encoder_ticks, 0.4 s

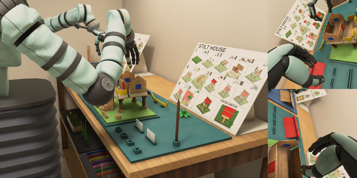R joints 45 12 -27 110 62 -111 42, 480 2 203, 16 -1 -99, 71 70 11, 36, tips 13 16 104, 18 64 105, 4 66 105. L joints 38 68 -26 126 93 -83 44, 429 210 220, 0 -1 -100, -79 61 0, 30, tips 13 -18 105, 18 -61 105, 4 -61 106. Torso joints 303. Base. Camera 77 -902 388, 40 87 -28, 91 -41 0
2555,2189,1737,3299,2758,789,2531,36,13,16,104,18,64,105,4,66,105,2484,2818,1748,3482,3109,1102,2547,30,13,-18,105,18,-61,105,4,-61,106,303,0,0,2048

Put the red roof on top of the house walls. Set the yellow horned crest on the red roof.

2616,2182,1738,3168,2712,826,2668,36,13,15,104,18,64,106,4,64,105,2500,2768,1714,3417,3026,1100,2588,30,13,-18,105,18,-61,105,4,-61,106,304,0,0,2048
